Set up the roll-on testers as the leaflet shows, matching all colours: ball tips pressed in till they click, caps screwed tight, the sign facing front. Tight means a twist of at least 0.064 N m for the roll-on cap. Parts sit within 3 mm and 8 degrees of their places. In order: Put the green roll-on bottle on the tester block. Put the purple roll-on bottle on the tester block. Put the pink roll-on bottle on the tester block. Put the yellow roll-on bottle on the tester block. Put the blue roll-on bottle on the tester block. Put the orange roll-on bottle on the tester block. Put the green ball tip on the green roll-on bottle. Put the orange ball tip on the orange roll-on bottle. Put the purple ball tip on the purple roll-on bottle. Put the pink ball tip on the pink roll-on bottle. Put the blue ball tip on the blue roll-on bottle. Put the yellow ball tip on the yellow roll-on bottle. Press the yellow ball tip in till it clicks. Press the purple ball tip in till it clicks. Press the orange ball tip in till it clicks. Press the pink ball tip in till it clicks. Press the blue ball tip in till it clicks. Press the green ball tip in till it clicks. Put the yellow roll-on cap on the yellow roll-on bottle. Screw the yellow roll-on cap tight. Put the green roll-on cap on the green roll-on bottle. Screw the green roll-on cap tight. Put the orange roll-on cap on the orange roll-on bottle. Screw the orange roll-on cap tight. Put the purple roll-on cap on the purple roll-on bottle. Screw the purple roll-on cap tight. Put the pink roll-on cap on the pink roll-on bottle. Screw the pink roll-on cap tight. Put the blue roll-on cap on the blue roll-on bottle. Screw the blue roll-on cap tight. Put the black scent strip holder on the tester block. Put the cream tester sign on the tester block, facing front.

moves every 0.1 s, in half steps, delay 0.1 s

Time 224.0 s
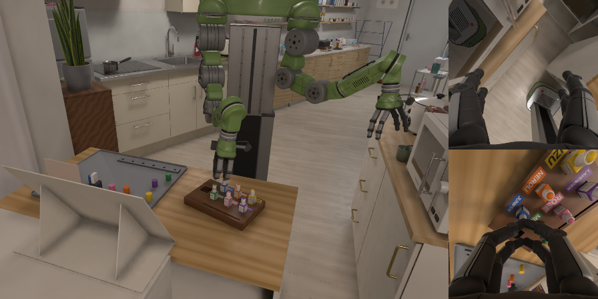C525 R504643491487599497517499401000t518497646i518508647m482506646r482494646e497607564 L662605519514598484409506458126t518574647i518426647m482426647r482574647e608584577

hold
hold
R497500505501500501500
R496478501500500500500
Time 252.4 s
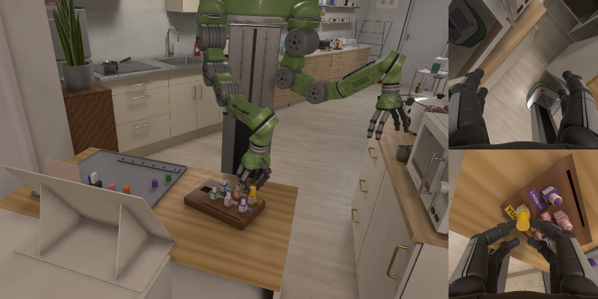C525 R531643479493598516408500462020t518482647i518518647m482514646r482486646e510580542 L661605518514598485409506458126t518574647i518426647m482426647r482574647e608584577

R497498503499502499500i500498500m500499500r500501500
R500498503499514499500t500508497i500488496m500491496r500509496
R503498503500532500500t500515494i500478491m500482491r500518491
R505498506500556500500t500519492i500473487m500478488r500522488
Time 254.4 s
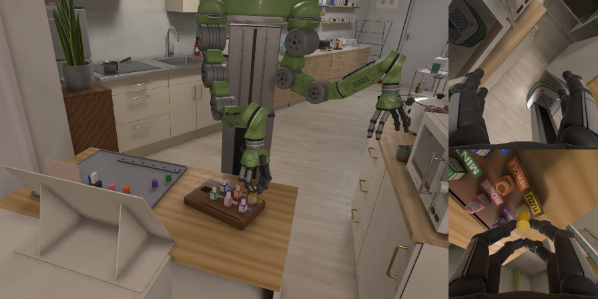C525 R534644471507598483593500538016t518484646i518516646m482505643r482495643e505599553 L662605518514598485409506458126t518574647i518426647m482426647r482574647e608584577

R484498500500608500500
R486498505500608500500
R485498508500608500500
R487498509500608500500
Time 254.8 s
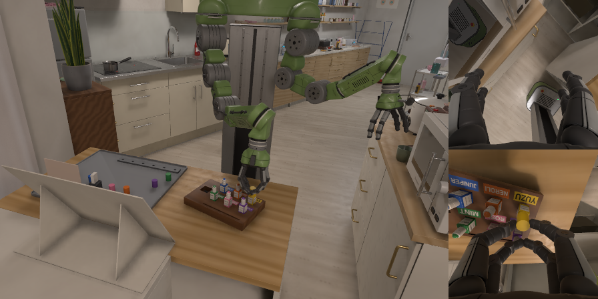C525 R531644471492598483591500458016t518484646i518516646m482505643r482495643e508598553 L661605518514598484409506458126t518574647i518426647m482426647r482574647e608584577

R487498512500606500500
R489498512500596500500
R492498512500582500500
R496498511499568499500
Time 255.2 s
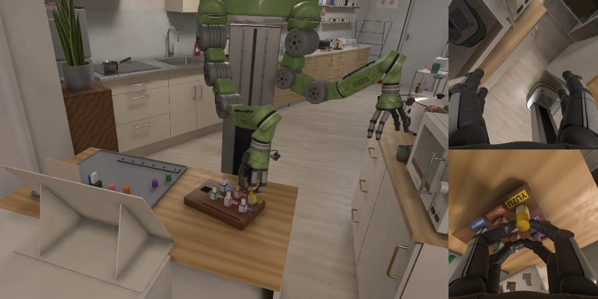C525 R529644473483598493537500407016t517484646i518516646m482505643r482495643e510595549 L662605518514598484409506458126t518574647i518426647m482426647r482574647e608584577

R495498510499556499500
R497498508500544500500
R497498505500534500500
R498498504500520500500
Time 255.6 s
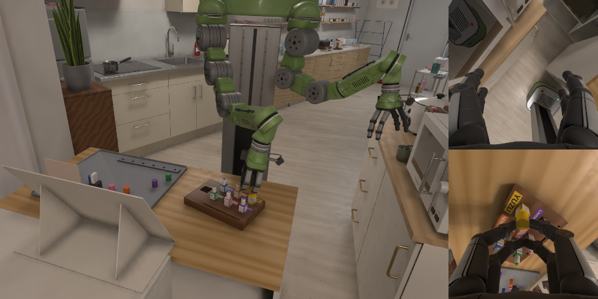C525 R528644475482598500499499400015t517484646i518515646m482505643r482495643e511593547 L661605518514598484409506458126t518574647i518426647m482426647r482574647e608584577

Rt502519492i499475488
Ri499475488
Ri498475488
Rt501514494i499481492m500487494r500513494
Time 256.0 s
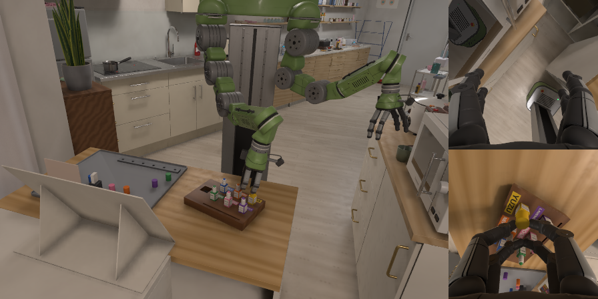C525 R528644475482598501494500400015t517484646i518515646m482505643r482495643e511592546 L661605518514598484409506459126t518574647i518426647m482426647r482574647e608584577

Rt500505498i500493498m500495498r500505498
Rt500499500i500501500m500501500r500499500
Rt500499500i500501500m500501500
Rt500498500i500502500m500502500r500498500
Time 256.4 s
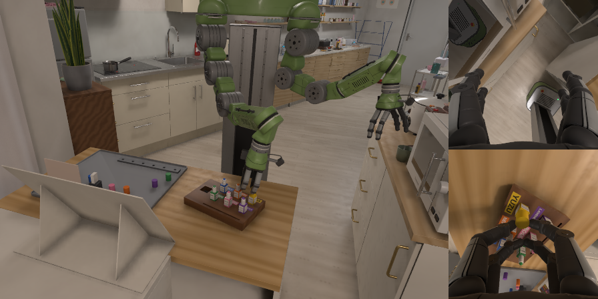C525 R528644475482598501494500400018t517483647i518517647m482507644r482493644e511592546 L661605518514598484409506458126t518574647i518426647m482426647r482574647e608584577

Rt500498500i500502500m500502500r500498500
Rt500494500i500505500m500508501r500492501
Rt501493500i500507500m500514502r500486502
Rt501496500m500513502r500486502
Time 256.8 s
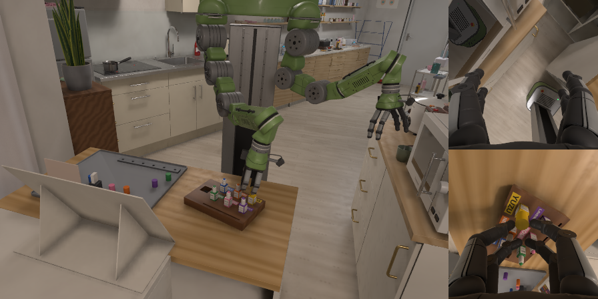C525 R528644475482598501493499400026t517478647i518520647m482512644r482488644e511592546 L662605518514598484409506458126t518574647i518426647m482426647r482574647e608584577

Rm500510502r500490502
hold
Rr500497501
R497496503
R497484503m500501500
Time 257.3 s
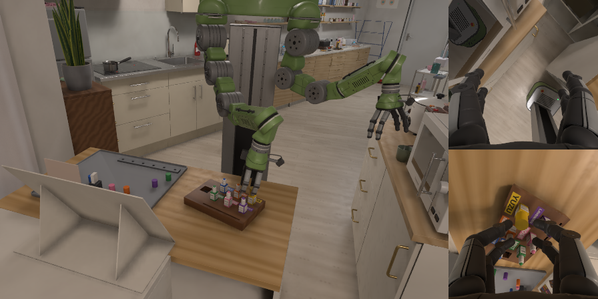C525 R528644475482598501493499400033t518475647i518525647m482524647r482476647e511592546 L661605518514598484409506458126t518574647i518426647m482426647r482574647e608584577

R491470505
R472462514499494499500
R449462527499484499500
R420476542501472499500
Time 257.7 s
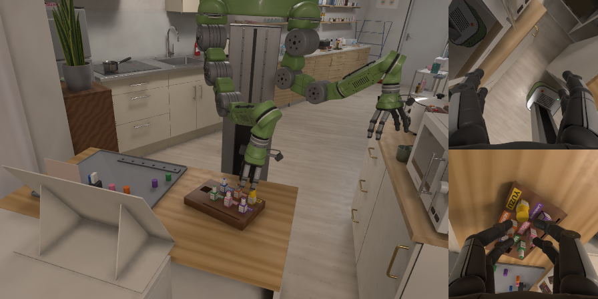C525 R526638476482598500495499400033t518475647i518525647m482525647r482475647e510593547 L662605518514598485409506458126t518574647i518426647m482426647r482574647e608584577

R398492553501462499500
R387500560503460500500
R384500560503460500500
R389500558503458500500
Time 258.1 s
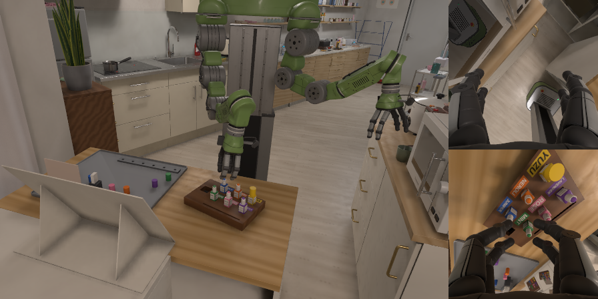C525 R506635486484599495521498402033t518475647i518525647m482525647r482475647e499601560 L661605519514598485409506459126t518574647i518426647m482426647r482574647e608584577

R389502558503458500500
R389502558501458501500
R387500560501458501500
R387500560500458503500
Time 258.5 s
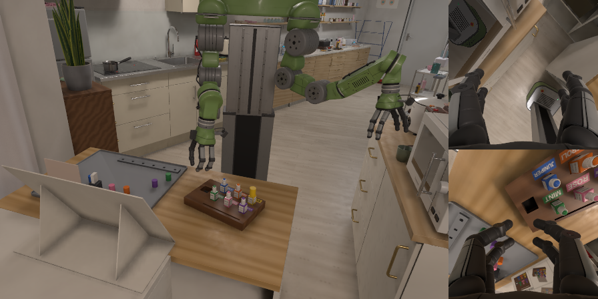C525 R482635499488599491550498413033t518475647i518525647m482525647r482475647e489606575 L661605518514598485409506458126t518574647i518426647m482426647r482574647e608584577

R390504560500458503500
R396516557501460504500
R406530554501464504500
R433554538500476503500
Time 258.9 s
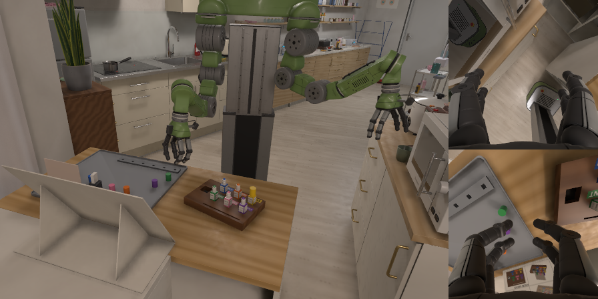C525 R459637511490599487574498433033t518475647i518525647m482525647r482475647e483608586 L661605519514598484409506458126t518574647i518426647m482426647r482574647e608584577

R460570522500486503500
R484558509
R496538504
R500518503499500501500
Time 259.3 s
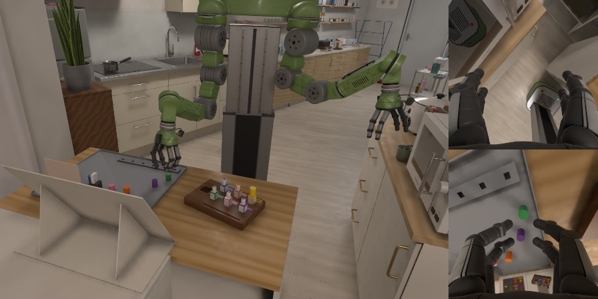C525 R448649516491599486582500443033t518475647i518525647m482525647r482475647e483613592 L661605518514598484409506458126t518574647i518426647m482426647r482574647e608584577

Re504478507
hold
hold
R500504500
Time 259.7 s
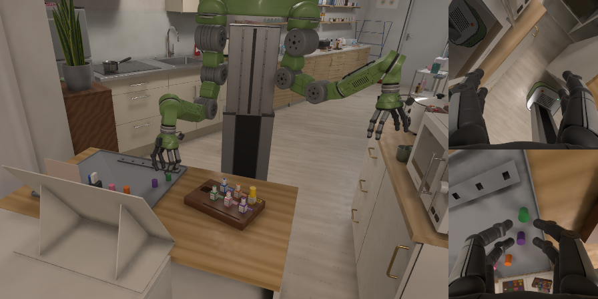C525 R449652517490598485583500444033t518475647i518525647m482525647r482475647e484613594 L661605518514598484409506458126t518574647i518426647m482426647r482574647e608584577

R499512499
R499522499
R499530499
R500526500500498500500
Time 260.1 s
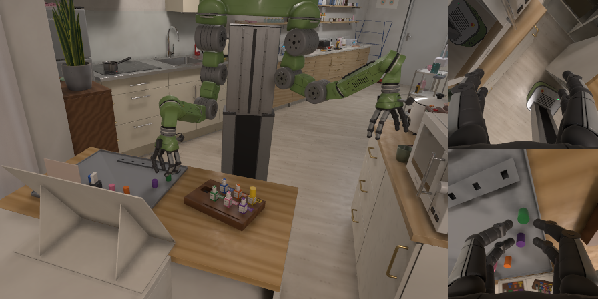C525 R448654516490598485582500443033t518475647i518525647m482525647r482475647e484613594 L661605518514598485409506458126t518574647i518426647m482426647r482574647e608584577

R501516501
R500506503500500500500
hold
hold
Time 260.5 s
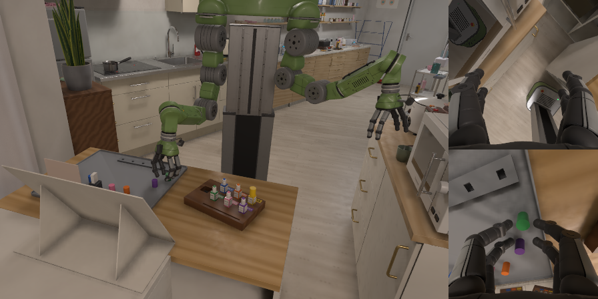C525 R449659516490598486583500444033t518475647i518525647m482525647r482475647e484614594 L661605518514598484409506458126t518574647i518426647m482426647r482574647e608584577

Rt500503500i500497500m500497500r500503500
Rt500505500i500495500m500495500r500505500
Rt500505500i500495500m500495500r500505500
Rt500505500i500495500m500495500r500505500
Rt500505500i500495500m500495500r500505500
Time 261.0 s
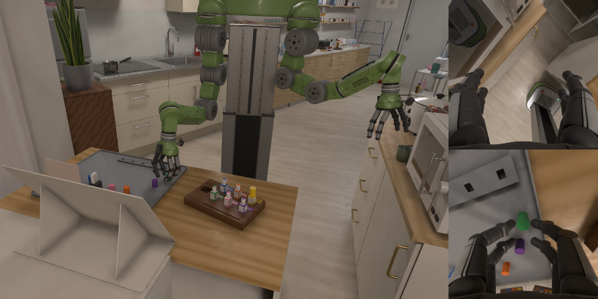C525 R449659516490598486583500444023t518480647i518520647m482520647r482480647e484614594 L661605518514598485409506458126t518574647i518426647m482426647r482574647e608584577

Rt500505500i500495500m500495500r500505500
Rt501500500i500499500m500495500r500505500
Rt500499500m500495500r500505500
Ri500500499m500495500r500506500
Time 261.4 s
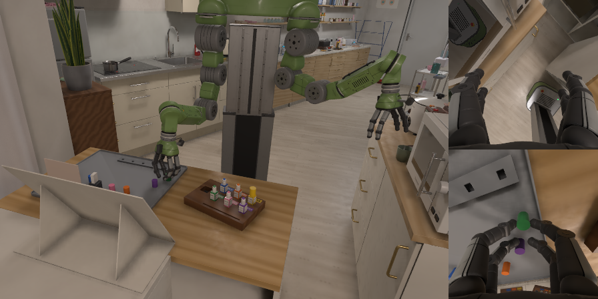C525 R449658516490598486583500444020t519482647i518519647m482515647r482486647e484614594 L661605519514598484409506458126t518574647i518426647m482426647r482574647e608584577

Rt500505499i500495499m500497499r500503499
Rt500509497i500490497m500493497r500507497
R499498501t500511496i500485495m500490495r500510495
R499494501i500484494m500491495r500509495
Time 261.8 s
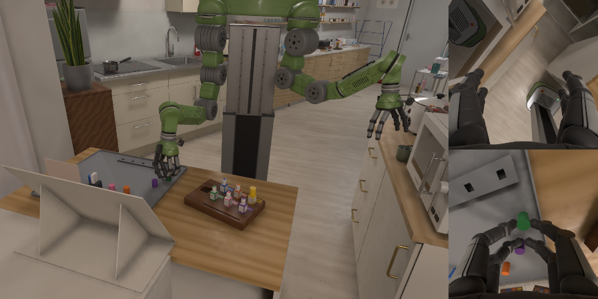C525 R449659516490598486583500444018t519484647i518518647m482508645r482492645e484614594 L661605518514598484409506458126t518574647i518426647m482426647r482574647e608584577

R500488503t500510497i500483494m500493497r500507497
R500482503t500510496i500484494
R500474500
R500466500t500511496
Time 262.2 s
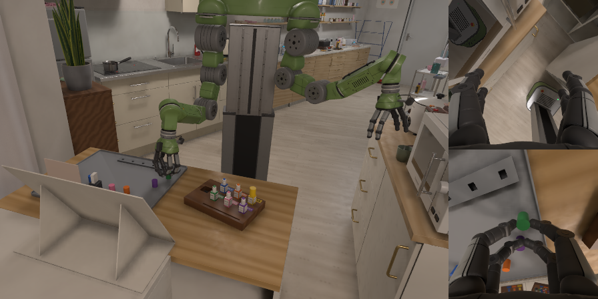C525 R449655516490598485583500444017t518484647i518517647m482506644r482494644e484614594 L661605518514598484409506458126t518574647i518426647m482426647r482574647e608584577

R500470503
R500480503
hold
hold
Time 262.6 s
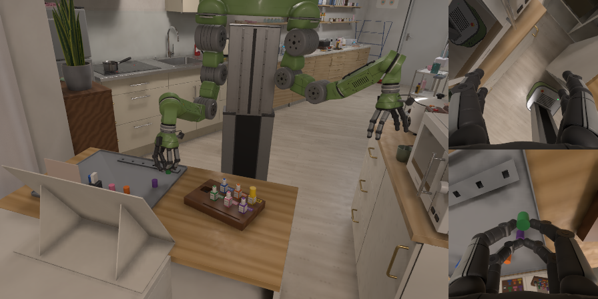C525 R449650516490598485583500444017t518484647i518517647m482506644r482494644e483612593 L661605518514598484409506458126t518574647i518426647m482426647r482574647e608584577

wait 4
R501500501
hold
hold
hold
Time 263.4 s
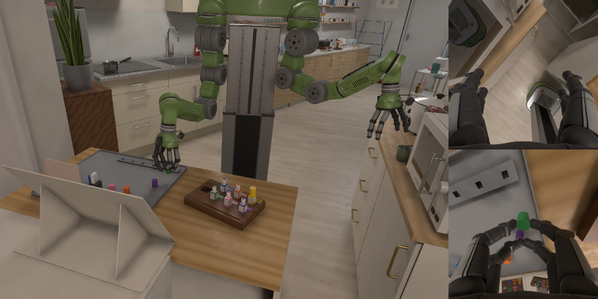C525 R449650516490598486583500444017t518484647i518517647m482506644r482494644e483612592 L661605518514598484409506458126t518574647i518426647m482426647r482574647e608584577

R500486503
R501470501500498500500
R506448495500494500500
R516432485500490500500
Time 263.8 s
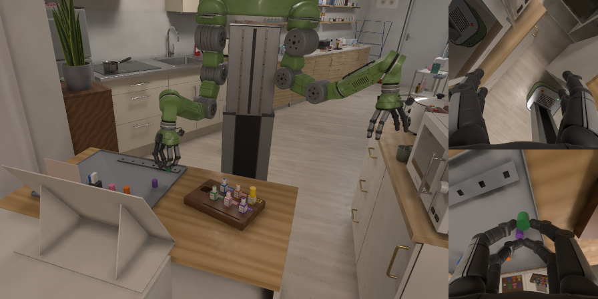C525 R449646516491598486583500445017t518484647i518517647m482506644r482494644e483611592 L661605518514598485409506458126t518574647i518426647m482426647r482574647e608584577

R542434466503476500500
R567446446504462499500
R583470431504452499500
R594490425503446497500
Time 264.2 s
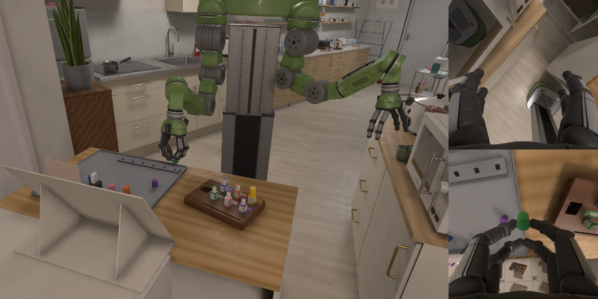C525 R460633506494599486593501464017t518484647i518517647m482506644r482494644e482605584 L661605519514598484409506458126t518574647i518426647m482426647r482574647e608584577

R598498424500444497500
R598498424499442499500
R599498425499442499500
R596498428497444497500
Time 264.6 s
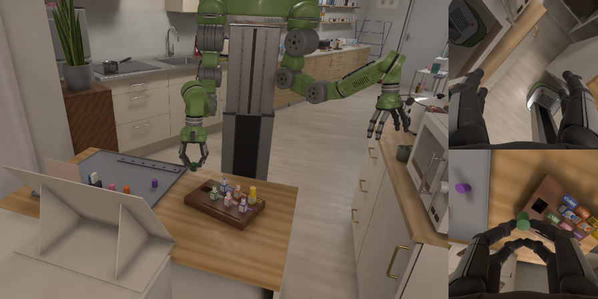C525 R482633489500599486600501506017t518484647i518517647m482506644r482494644e486601571 L661605518514598485409506458126t518574647i518426647m482426647r482574647e608584577

R586500437496450496500
R568502450496460498500
R540512470496476498500
R516518488496488498500
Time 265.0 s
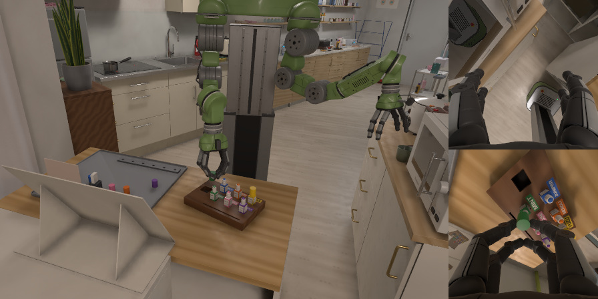C525 R500633476505599487592500539017t518484647i518517647m482506644r482494644e491596558 L661605518514598485409506458126t518574647i518426647m482426647r482574647e608584577

R501514499
hold
hold
hold
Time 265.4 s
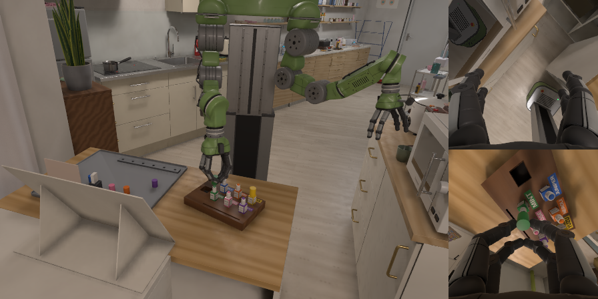C525 R501636475506599486591500542017t518484647i518517647m482506644r482494644e492597558 L661605519514598484409506458126t518574647i518426647m482426647r482574647e608584577

R499508501499500499500t500512495i500483493m500492496r500508496
R497518503497500497500i500481493m500491496r500509496
R496522504t500513495
R497524505
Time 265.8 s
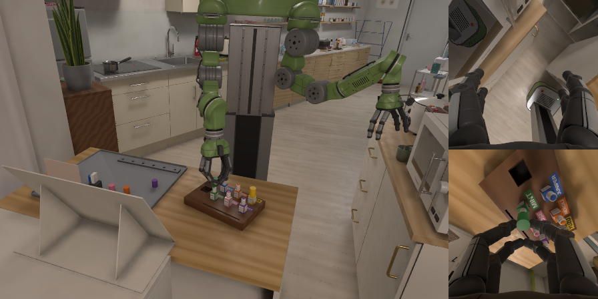C525 R501638475508599485591500542016t518484647i518517647m482506644r482494644e491598558 L661605518514598485409506458126t518574647i518426647m482426647r482574647e608584577

R498520504499500499500
R499514501
R499508501500504500500
R499500501500508500500
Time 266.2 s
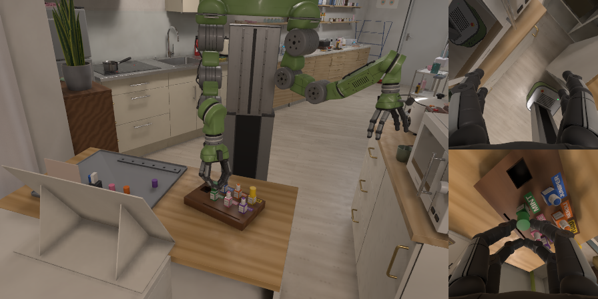C525 R501642475508598484591499542016t518484647i518517647m482506644r482494644e491600560 L661605519514598484409506458126t518574647i518426647m482426647r482574647e608584577

R496500501500520500500
R493500501500534500500
R491500502500554500500
R489502502500574500500
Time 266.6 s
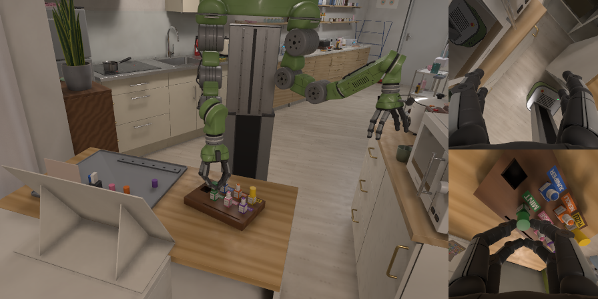C525 R500642475505599483597499522016t518484647i518517647m482506644r482494644e491601560 L661605518514598484409506458126t518574647i518426647m482426647r482574647e608584577

R487500503500592500500
R487500506500604500500
R485502508500610500500
R487500509500610500500
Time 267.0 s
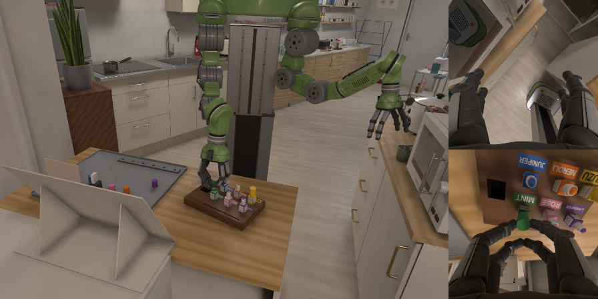C525 R497643476493599484588499453016t518484647i518517647m482506644r482494644e493601560 L661605519514598484409506458126t518574647i518426647m482426647r482574647e608584577

R491500514501610501500
R494502514501610501500
R496500514500608500500
R498500515501608499500
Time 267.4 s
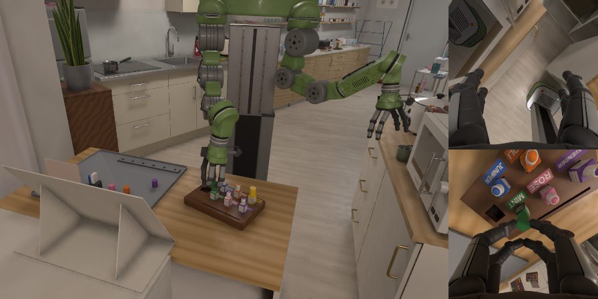C525 R495643478483599496524500403016t518484647i518517647m482506644r482494644e495600556 L661605518514598484409506458126t518574647i518426647m482426647r482574647e608584577

R500500516501610499500
R502500514500606500500
R502500511500590500500
R502500509500568500500
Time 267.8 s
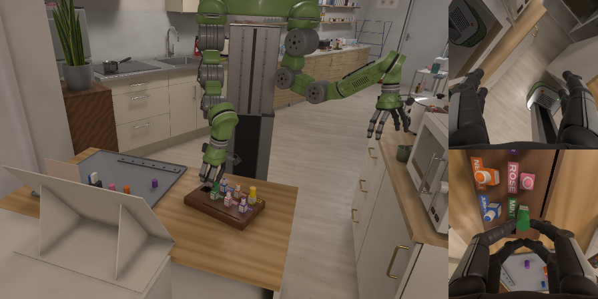C525 R496643481486599509447500415016t518484647i518517647m482506644r482494644e495597551 L661605518514598484409506458126t518574647i518426647m482426647r482574647e608584577

R500500506500538500500
R498500504
hold
hold
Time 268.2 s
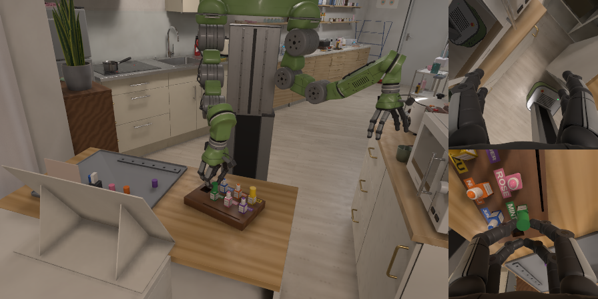C525 R496643482488599512428500431016t518484647i518517647m482506644r482494644e495597550 L661605519514598484409506458126t518574647i518426647m482426647r482574647e608584577

R499500501500496500500t500506498i500490497m500495498r500505498
R499500501500492500500t500499500i500499500m500499500r500501500
R496500501500490500500i500501500m500501500r500499500
R496500501500488500500t500499500i500502500m500502500r500498500
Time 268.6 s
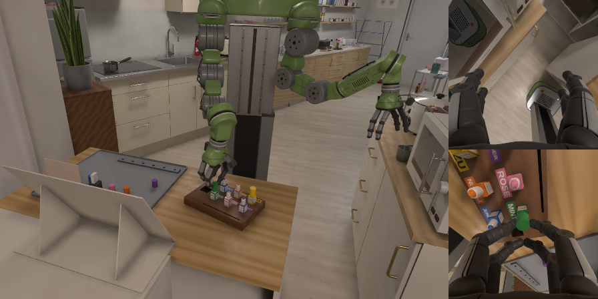C525 R496643482488599512431500428019t518482647i518517647m482507644r482494645e495597550 L661605519514598484409506458126t518574647i518426647m482426647r482574647e608584577

R496500501500478500500t500499500i500502500m500502500r500498500
R497500500500466500500t500498500i500503500m500503500r500497500
R495498497500444500500t500493499i500507499m500512501r500488501
R495498494499424499500i500505500m500513502r500487502
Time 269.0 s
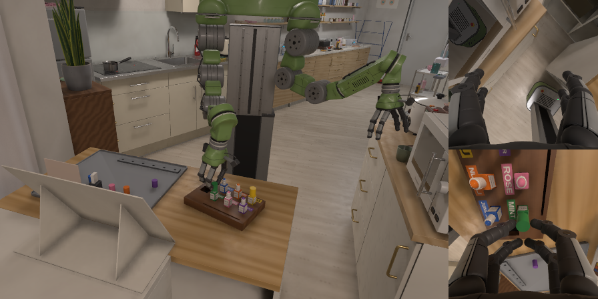C525 R496643481486599509448500415024t518480647i518520647m482510644r482491645e495597551 L661605518514598485409506458126t518574647i518426647m482426647r482574647e608584577

R495498491499408499500t500497500i500502500m500511502r500489502
R496498490499396501500m500506501r500494501
R499498490499392501500r500497500
R502498490499390499500m500502500r500498500
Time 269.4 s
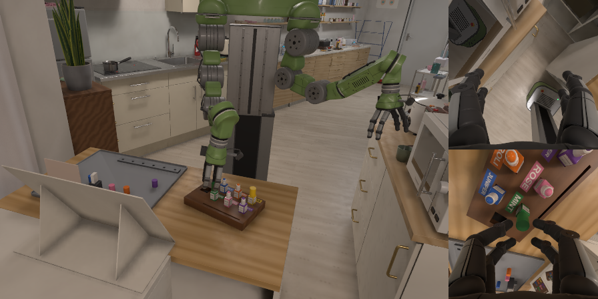C525 R495643478483599497518500402031t518476647i518524647m482522646r482478646e495599554 L661605518514598485409506458126t518574647i518426647m482426647r482574647e608584577

R504498489499390499500
R506500492500390500500
R509500495500390500500
R510498496499390499500
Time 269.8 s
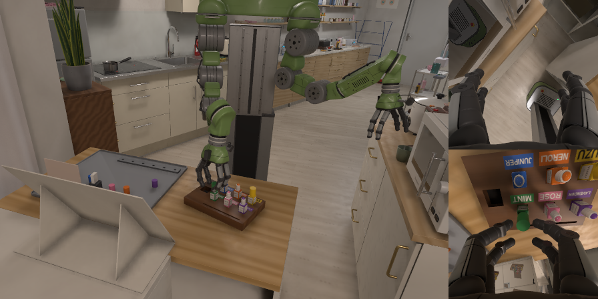C525 R497643476492599486585500447031t518476647i518524647m482523646r482477646e494601558 L661605518514598485409506458126t518574647i518426647m482426647r482574647e608584577

R511498498497390500500
R511500501497390500500
R511498506499390499500
R511498509499390499500
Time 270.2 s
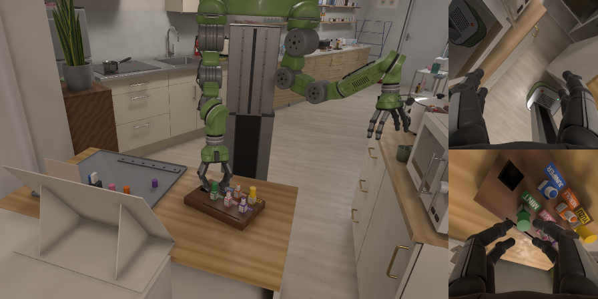C525 R500643475505598483596499528031t518476647i518524647m482523646r482477646e492602560 L661605518514598484409506458126t518574647i518426647m482426647r482574647e608584577

R508500509500390500500
R508498512500390500500
R506498513499390499500
R502498514499390499500
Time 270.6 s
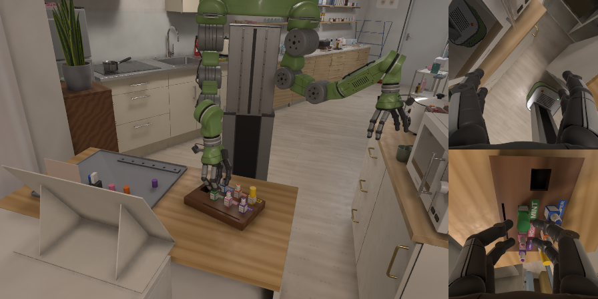C525 R503643477516598493544499590031t518476647i518524647m482523646r482477646e490598558 L661605518514598484409506458126t518574647i518426647m482426647r482574647e608584577

R500498516499390499500
R499498517499390499500
R495498515497390500500
R491498514497390500500
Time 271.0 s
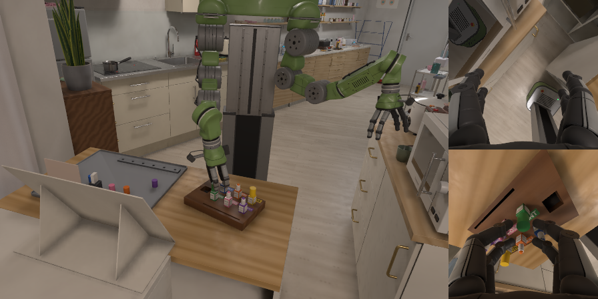C525 R503643481517598507462500593031t518476647i518524647m482523646r482477646e490592554 L661605518514598484409506458126t518574647i518426647m482426647r482574647e608584577

R491498514499390501500
R489498512499394501500
R490498509500412500500
R491498505500436500500
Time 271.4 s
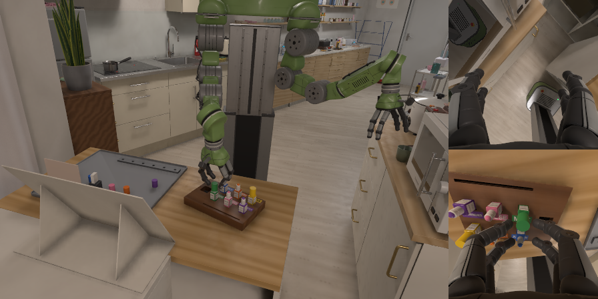C525 R501643483507598516407500538031t518476647i518524647m482523646r482477646e491585551 L661605518514598484409506458126t518574647i518426647m482426647r482574647e608584577

R494498502500466500500e503478495 Le501502499
hold
hold
hold
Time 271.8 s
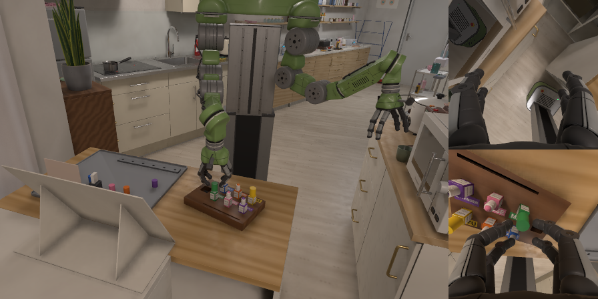C525 R500643483503598518401500516031t518476647i518524647m482523646r482477646e492581550 L661605518514598484409506459126t518574647i518426647m482426647r482574647e608584577

R499498501499500499500t500504500i500497500m500498500r500502500
Rt500506500i500494500m500496500r500504500
Rm500496500r500504500
Rt500506499i500494499m500496500r500504500
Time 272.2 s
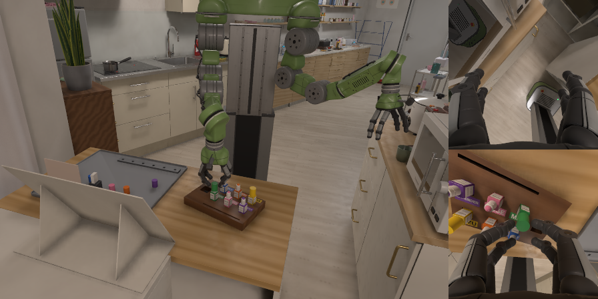C525 R500643483504598517401501516023t518481647i518520647m482521646r482479646e492582550 L661605518514598485409506458126t518574647i518426647m482426647r482574647e608584577

Rt500506499i500494499m500496500r500504500
Rt500501500i500499500m500496500r500504500
Rm500496500r500504500
Rm500496500r500504500
